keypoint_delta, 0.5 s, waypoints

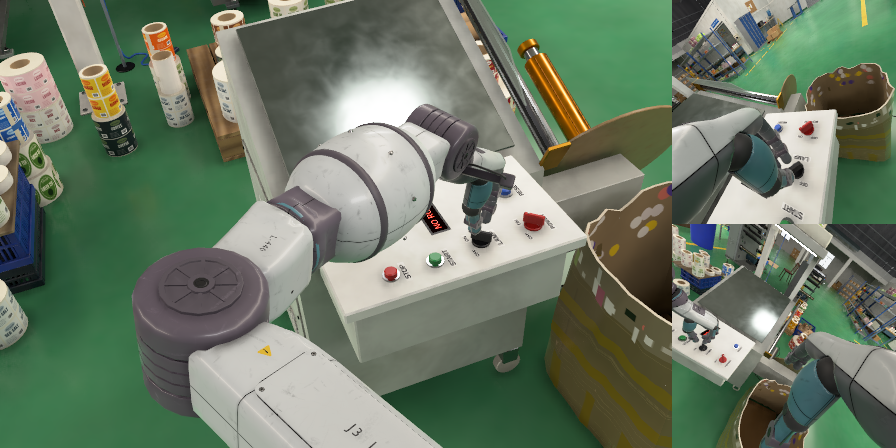R 496 474 762, 0 100 0, -31 0 95, 119, tips 21 -14 152, 30 130 154, 6 130 155. L 154 751 827, -1 100 0, -50 -1 -86, 8, tips 22 -43 153, 30 -73 155, 5 -70 153. Camera 1581, -7 66 74, 99 11 0

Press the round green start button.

R500501500 L431502478491492453492503488t499508500i500492500m500490501
